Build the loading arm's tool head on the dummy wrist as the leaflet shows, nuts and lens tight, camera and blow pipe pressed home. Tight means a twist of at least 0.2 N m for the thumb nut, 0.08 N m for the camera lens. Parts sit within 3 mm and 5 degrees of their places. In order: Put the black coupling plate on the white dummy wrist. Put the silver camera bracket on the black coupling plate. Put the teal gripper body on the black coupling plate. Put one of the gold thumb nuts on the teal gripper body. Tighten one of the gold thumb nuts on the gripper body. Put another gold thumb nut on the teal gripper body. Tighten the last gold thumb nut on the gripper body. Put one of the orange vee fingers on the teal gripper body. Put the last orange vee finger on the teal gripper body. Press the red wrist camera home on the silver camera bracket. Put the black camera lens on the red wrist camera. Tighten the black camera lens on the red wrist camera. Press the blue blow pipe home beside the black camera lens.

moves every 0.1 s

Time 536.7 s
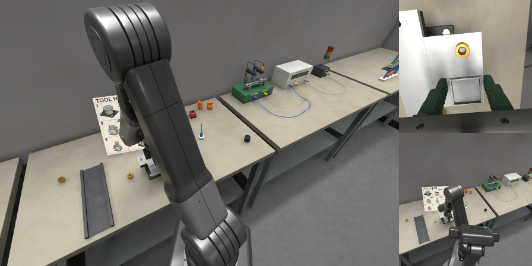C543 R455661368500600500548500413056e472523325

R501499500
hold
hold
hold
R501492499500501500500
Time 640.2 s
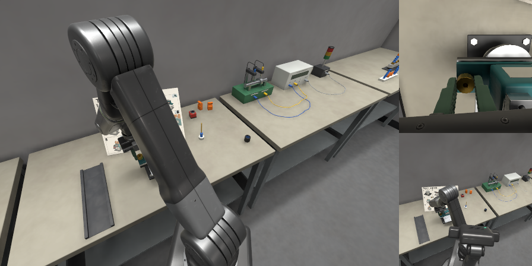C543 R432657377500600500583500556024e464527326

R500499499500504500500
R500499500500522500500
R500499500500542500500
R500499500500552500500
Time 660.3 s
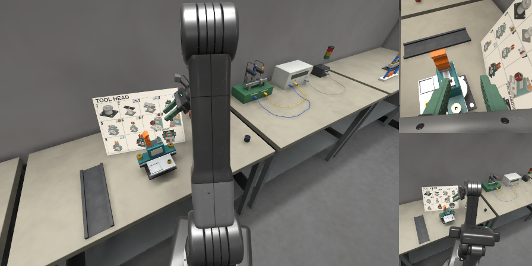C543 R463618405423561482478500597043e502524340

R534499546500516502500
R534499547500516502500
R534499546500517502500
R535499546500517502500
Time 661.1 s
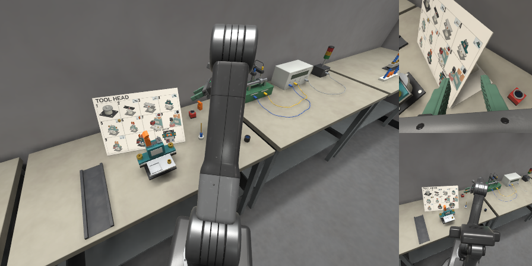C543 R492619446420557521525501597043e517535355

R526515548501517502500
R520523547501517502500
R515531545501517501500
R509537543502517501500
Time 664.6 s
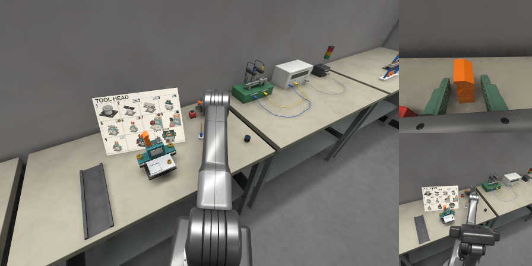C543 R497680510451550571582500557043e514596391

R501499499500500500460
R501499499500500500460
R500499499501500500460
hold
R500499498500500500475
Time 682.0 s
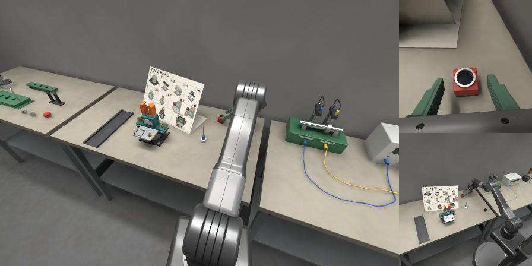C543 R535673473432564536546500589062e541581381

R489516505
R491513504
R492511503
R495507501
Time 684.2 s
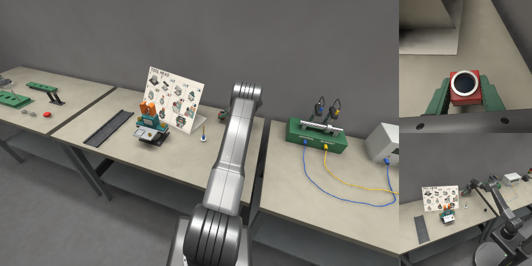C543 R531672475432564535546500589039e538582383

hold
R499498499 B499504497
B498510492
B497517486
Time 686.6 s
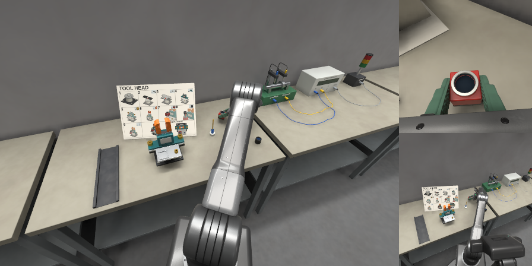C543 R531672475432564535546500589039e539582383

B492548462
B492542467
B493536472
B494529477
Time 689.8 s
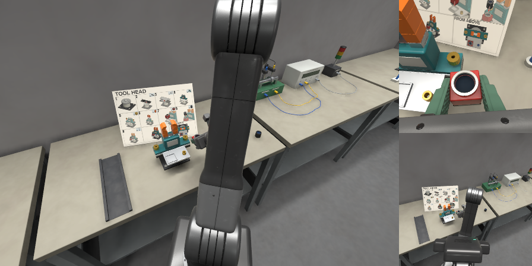C543 R493648396456564563582500558039e517520332

R460500468500506500500
R458500473500506500500
R459500479500505501500
R460500484500505501500
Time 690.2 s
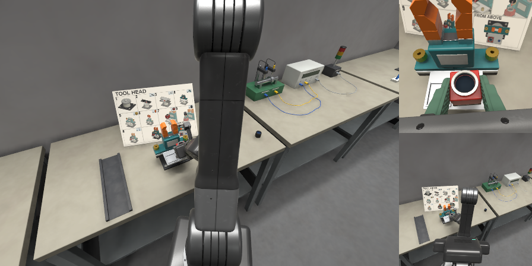C543 R476648385462565566587500550039e509518329

R465504488500504501500
R471508490501504501500
R483512495
R493514498501501500500
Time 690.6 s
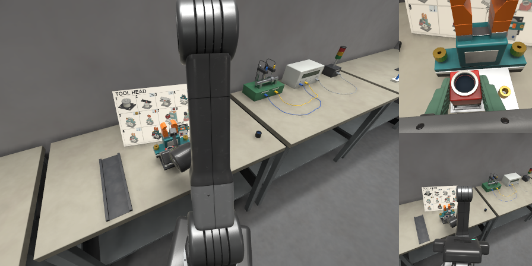C543 R466652382465565568589500546039e502521336

R499509500
R500503500
hold
hold
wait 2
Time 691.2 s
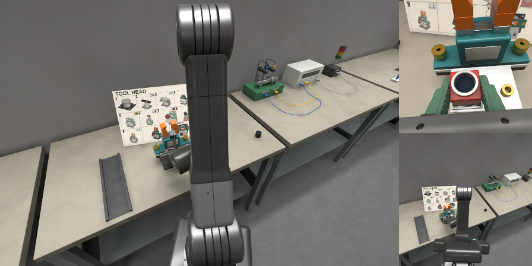C543 R465654382466565568589499546039e500524341

hold
R501499500
hold
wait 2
R500502498500501501500
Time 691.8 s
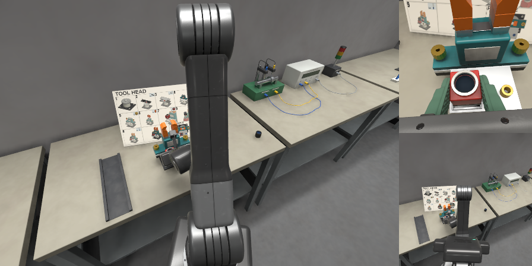C543 R465654382466564568589500545039e501524341

R500504498
R500504499
R500503499
hold
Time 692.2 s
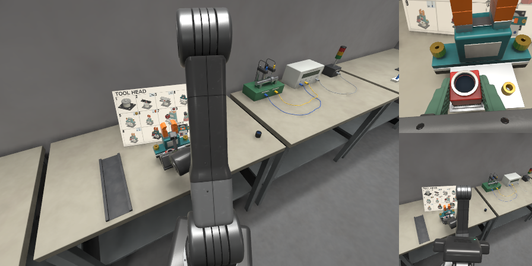C543 R465656381466564568589500545039e500526344

R501501499
R501502499
hold
hold
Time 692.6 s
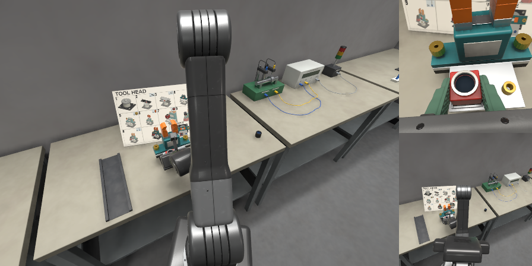C543 R465657381466564569589500545039e500527345

hold
hold
hold
R501500498
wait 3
R500501498
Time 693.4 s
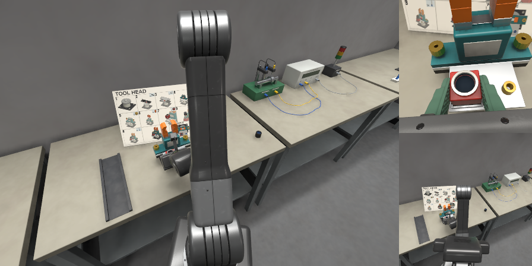C543 R465657381466564569589500545039e500527345

R500503499
R500505500
R499507501
R499508502
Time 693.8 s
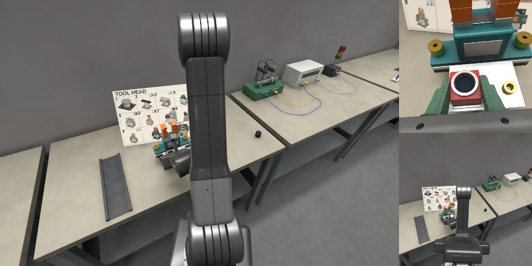C543 R465658382465564569589500545039e500529348

R498507502
R498508503
hold
R498507503
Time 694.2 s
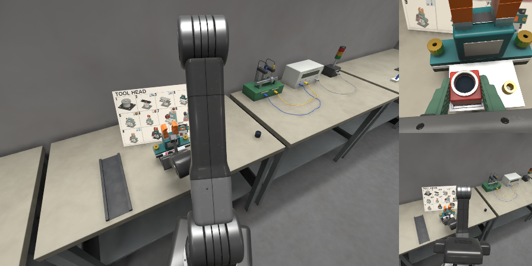C543 R465658382465563569589500545039e499530350

R499503502
R499500501
R499498500
R500496500
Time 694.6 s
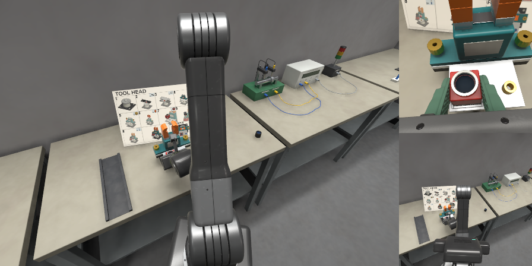C543 R465658381466564569589500545039e500528347

R500497499
R500498499
R500498498
hold
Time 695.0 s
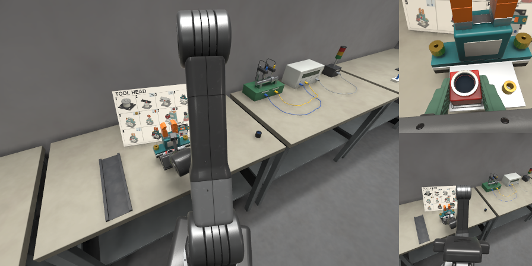C543 R465657381466564569589500545039e500527345

hold
hold
R501498499
R501496499
R501495498
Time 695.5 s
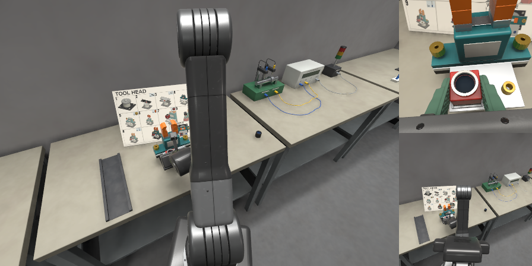C543 R465656381466564568589500545039e500526344

R500495498
R500496499
hold
hold
hold
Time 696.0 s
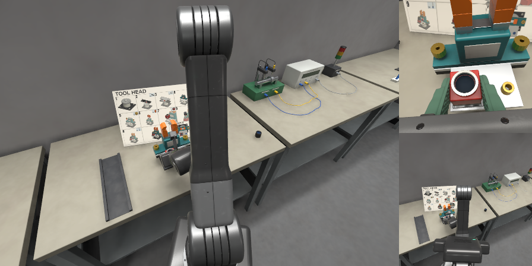C543 R465655381466564568589500545039e500525342

hold
R500499500
R500500501
hold
R501501500
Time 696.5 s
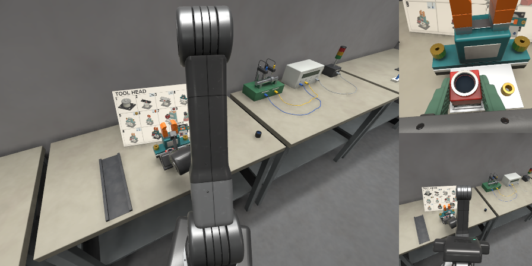C543 R465655382466564568589500545039e500525342

R501502499
R500502499
R500501499
R500501499
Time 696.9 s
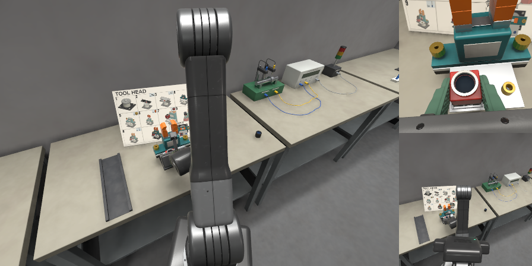C543 R465656382466564568589500545039e500526344

R500502499
hold
hold
R501500499
hold
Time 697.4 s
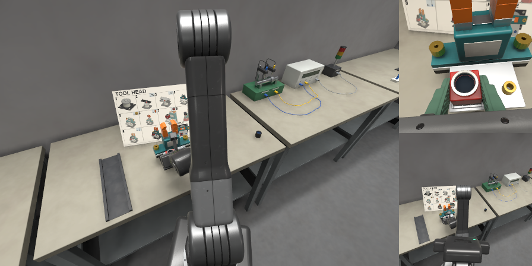C543 R465657381466564568589500545039e500527345

hold
hold
R500500500
R500503500
R500505501
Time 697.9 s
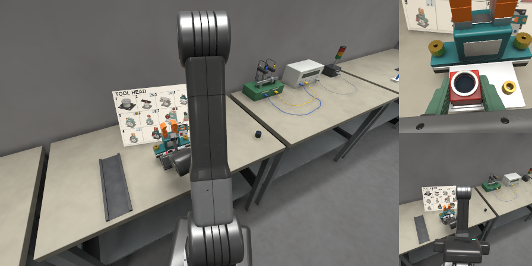C543 R465658382466564569589500545039e500528346

R499507502499500500500
R498508503
R498508504
R498508504
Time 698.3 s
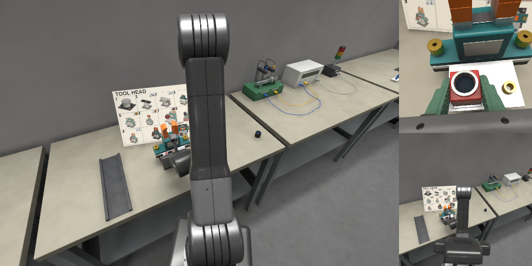C543 R465658382465564569589500545039e500529349

hold
R498507504
R498504503
R499500502
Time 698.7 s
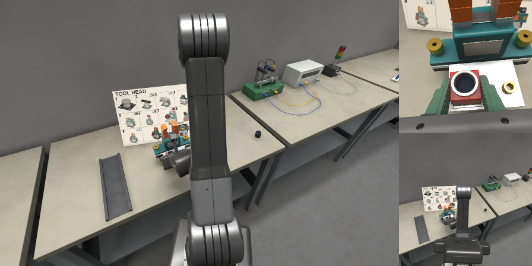C543 R465658382466564568589500545039e500529348

R499498502
R500497501
R500497500
R500498499
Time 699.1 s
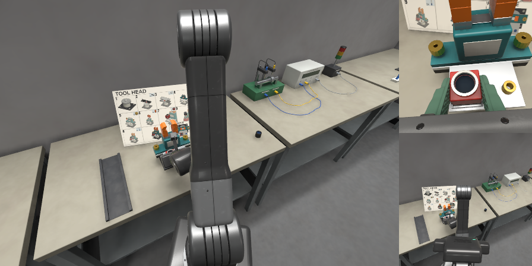C543 R465657381466565568589501545039e500527345

hold
hold
hold
R500497499
R500496499
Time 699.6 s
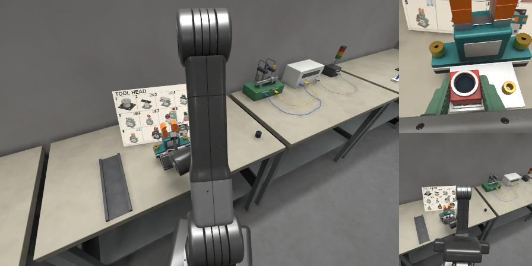C543 R465656381466565568589500545039e500526344

R501495499
R501495500
hold
hold
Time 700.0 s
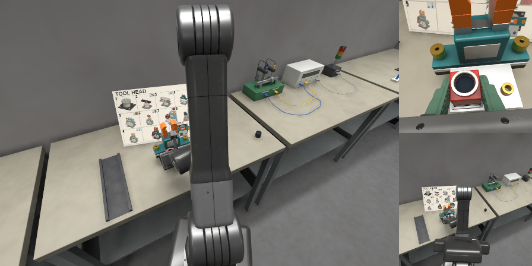C543 R465655382466565568589501545039e501525342

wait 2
R500500499
R500502499501500500500
R500502499
R501502499
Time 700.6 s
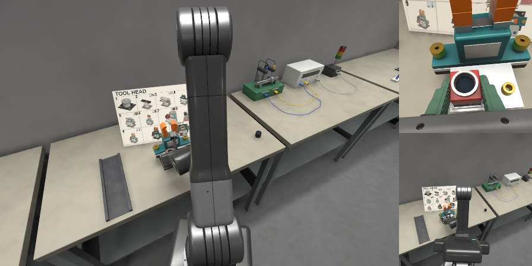C543 R465656382466564568589500545039e500526343

R501501499
R500502499
hold
R500502500
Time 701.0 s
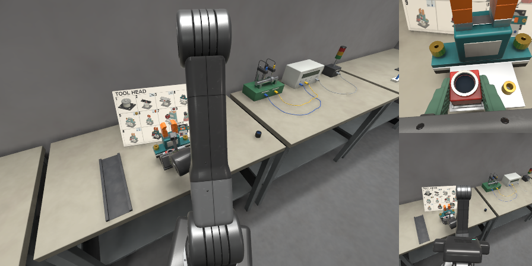C543 R465657381466564568589500545039e500527345

hold
hold
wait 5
R500500500
R500501500
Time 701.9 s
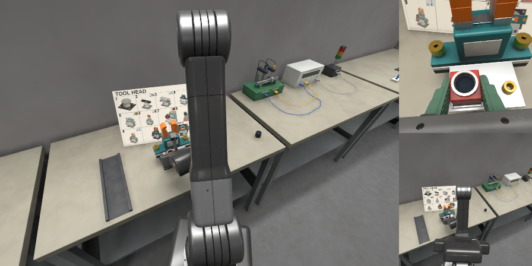C543 R465657382466564568589500545039e500527345

R500503501
R499506502
R499508503
R498509504
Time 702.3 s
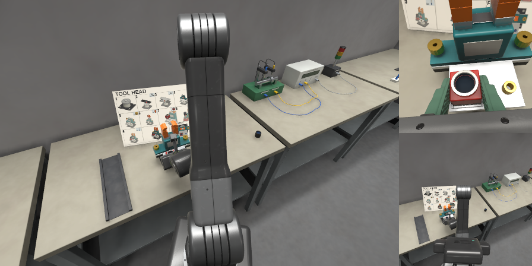C543 R465658382466564569589500545039e500529348

R498509505
R497509506
hold
R497507506
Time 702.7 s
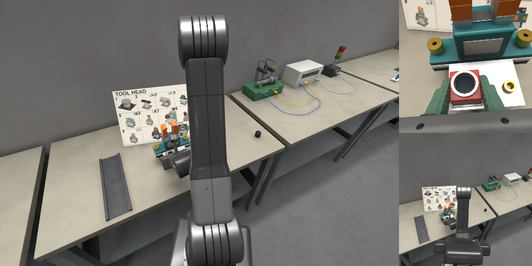C543 R465659382465563569589500545039e499530350

R498503505
R498500504
R499498503
R499496502
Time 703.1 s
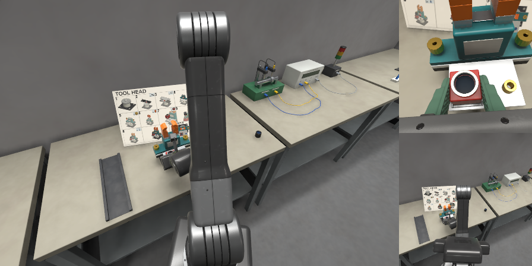C543 R465658381466565568590500545039e500528347

R499495502
R500495501
R500496500
hold
hold
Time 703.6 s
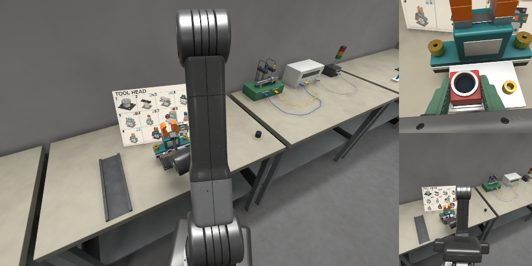C543 R465657382466565568589500545039e500527345

hold
R500499499501499500510
R500500499501499500509
hold
R501497498
R505486490
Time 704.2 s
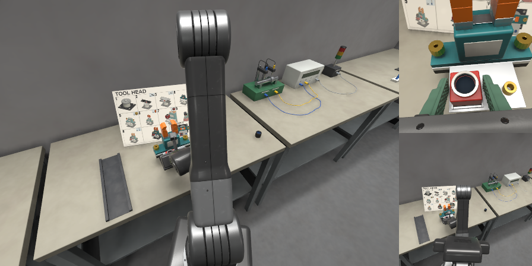C543 R465657382466565568589500545048e500527345

R509474483500499500500
R512473484498496500500
R514481491497494499500
R517489500497494498500
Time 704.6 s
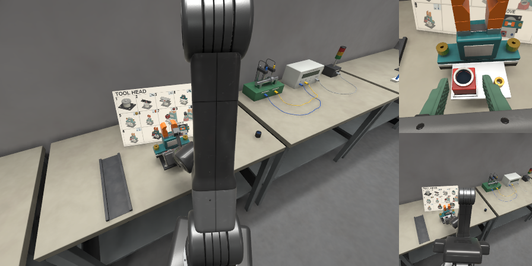C543 R470647377462566565587501550048e505516326

R517493504496494497500
R518496507496494497500
R520497509497494497507
R523499511496493497500
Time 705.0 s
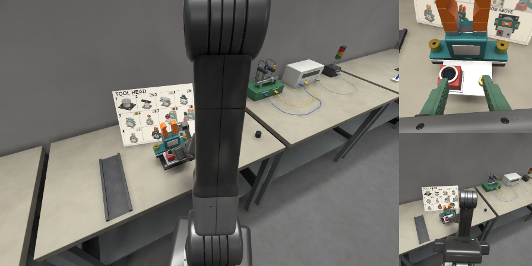C543 R478645379459570558582500558048e506513317

R525500513495492496500
R530501516495490495500
R535502520494488494500
R541502523494486494500
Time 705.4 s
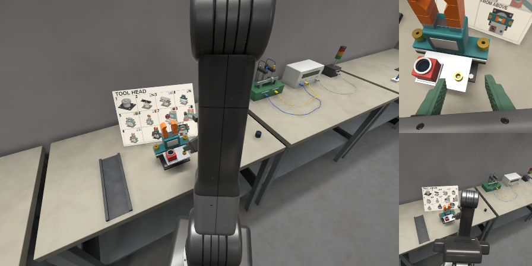C543 R490645386455577546572500569055e509514320

R545502525494484493500
R548503526493483492500
R548502526494484491500
R548502526495484490500
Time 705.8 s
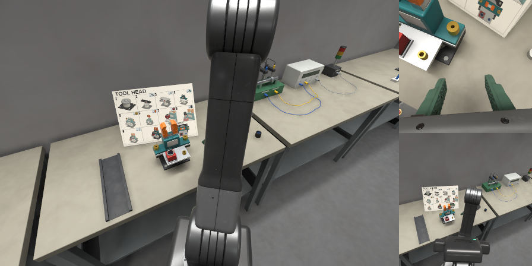C543 R510646397455585528554500584055e515519330

R548502526495483490500
R548502526496483491500
R548501526497483491500
R548501526497484490500
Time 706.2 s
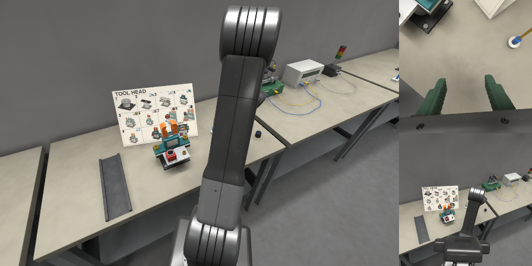C543 R531646408462592512531500595055e522526342

R548502527497484490500
R548506527498483490500
R548510527499483490500
R547515526500484489500
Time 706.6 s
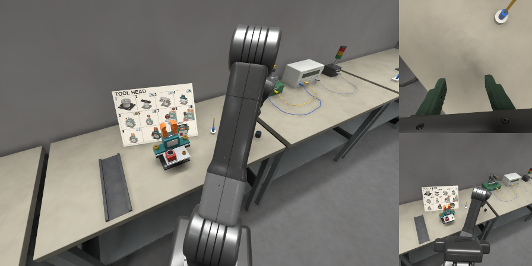C543 R551649420474597501507500600055e529537354

R546519525501484489500
R544524525501483490500
R542527525502483490500
R539528523502484490500
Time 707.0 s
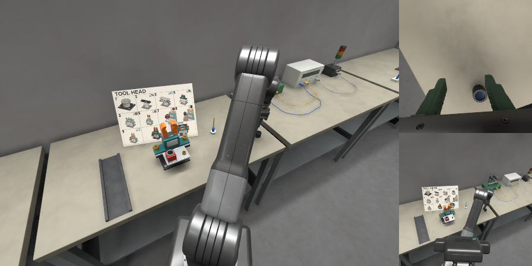C543 R571659431489599498482500598055e536550365

R535526520502486491500
R526523516503489493500
R518519511503492495500
R508511505
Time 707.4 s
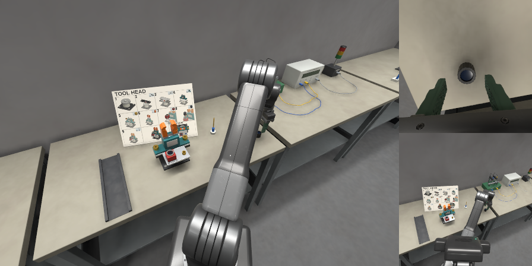C543 R583668438499600500466500594055e540561372

R502503502501498499500
hold
R498499499
R498501499
